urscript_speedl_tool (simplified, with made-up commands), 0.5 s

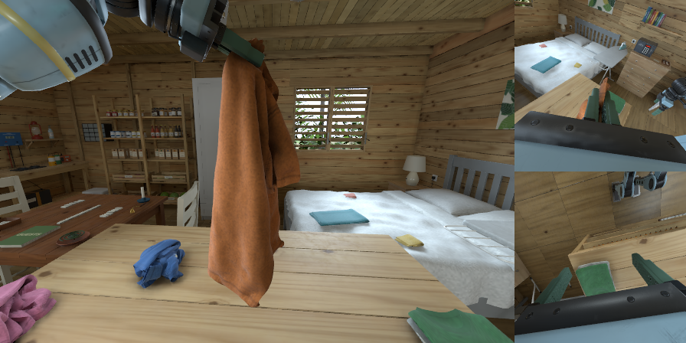R 396 195 74, 0 100 0, -100 0 9, 110. L -5 -121 372, 85 37 36, 39 0 -92, 7. Base. Head 5 12. Camera 1342, 0 21 98, 100 0 0

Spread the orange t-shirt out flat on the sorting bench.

right: speedl(in_tool([0.000, 0.000, 0.000, 0.00, 0.00, 0.00]), a=5)
right: rq_move(0)
left: speedl(in_tool([0.000, 0.000, 0.000, 0.00, 0.00, 0.00]), a=5)
left: rq_move(239)
set_base([0.000, 0.000, 0.000])
set_head([0.00, 0.00])
